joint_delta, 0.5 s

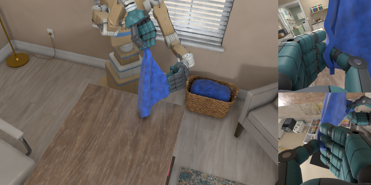R joints 103 30 56 27 -112 -108, 749 -212 1310, 65 11 -75, -44 86 -26, 0, tips 0 -23 177, 43 0 182, 14 0 182, -14 0 182, -43 0 182. L joints 63 6 53 87 -46 7, 829 -87 1034, 52 -85 5, -81 -51 -28, 0, tips 0 17 181, 43 -7 184, 14 -7 184, -14 -7 184, -43 -7 184. Torso joints 367. Camera 1728 -751 2145, -61 31 -73, 45 89 0

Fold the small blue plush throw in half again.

R524484444486536637500t500513495i500493497m500494496r500493497l500493497 L497461502460501628500t500475488i500511495m500511495r500511495l500511495
